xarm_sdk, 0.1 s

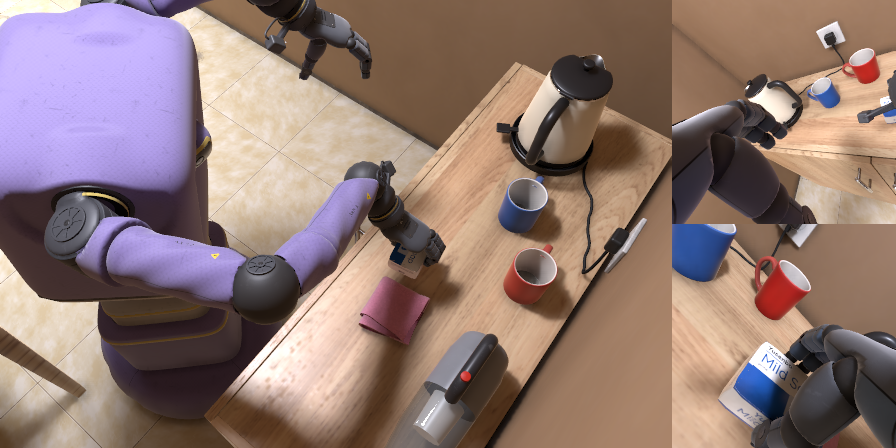R 604 -228 84, 0 0 -100, 81 -58 0, 55, tips 17 6 106, 26 77 107, 7 77 107. L 484 -12 347, 0 0 -100, -100 0 0, 83, tips 17 11 104, 26 -92 107, 7 -92 107. Camera 419 -729 1081, 4 50 -87, 99 -11 -2
right.set_servo_cartesian([604.1, -228.4, 83.9, 180.0, 0.2, 54.3])
right.set_gripper_position(569)
right.move_thumb(17.3, 6.1, 105.7)
right.move_index(26.3, 77.0, 106.5)
right.move_middle(7.2, 77.1, 106.5)
left.set_servo_cartesian([484.4, -11.7, 347.1, -180.0, -0.1, -89.9])
left.set_gripper_position(850)
left.move_thumb(16.8, 10.8, 104.2)
left.move_index(26.3, -91.8, 106.5)
left.move_middle(7.2, -91.8, 106.5)

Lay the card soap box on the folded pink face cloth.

right.set_servo_cartesian([578.7, -271.9, 84.4, 180.5, 0.7, 52.8])
right.set_gripper_position(421)
right.move_thumb(18.8, 32.5, 101.8)
right.move_index(26.3, 57.3, 103.5)
right.move_middle(7.2, 65.5, 105.6)
left.set_servo_cartesian([484.4, -11.6, 347.3, -180.0, -0.1, -89.9])
